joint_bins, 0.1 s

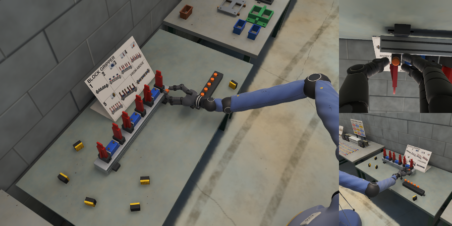R joints 68 51 -103 88 23 -22 -9, 1043 -309 96, 95 25 -20, -25 97 1, 32, tips 0 -28 176, 15 27 178, -15 26 178. Torso joints 730. Base. Camera 299 433 1379, 41 -41 -82, -70 -71 0

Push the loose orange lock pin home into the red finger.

127 129 128 132 129 126 126 54 128 128 128 128 128 128 128 128 128 128 128 128 128
